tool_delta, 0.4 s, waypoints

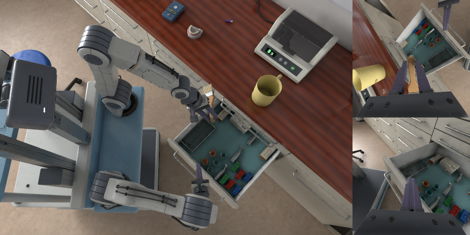R 30 1234 172, -5 56 83, 100 -1 7, 0. L 85 960 335, 49 86 -15, -87 46 -17, 22. Camera 1418, -6 94 33, 100 6 0

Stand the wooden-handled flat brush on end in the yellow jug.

R456466470471499522501 L501367430524511451478
